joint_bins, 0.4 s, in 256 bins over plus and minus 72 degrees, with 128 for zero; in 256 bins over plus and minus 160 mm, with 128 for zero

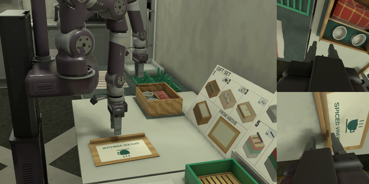R joints -29 1 94 89 -1 -4 26, 213 -103 906, 0 0 -100, 7 -100 0, 50. L joints 23 49 3 110 2 19 -17, 419 339 1000, 1 -1 -100, 14 -99 1, 38. Torso joints 868. Base. Camera 30 -1201 1486, 23 91 -35, 97 -24 2

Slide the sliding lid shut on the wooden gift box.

128 128 128 128 128 128 128 136 151 130 127 120 128 135 94 52 128 128 128 128
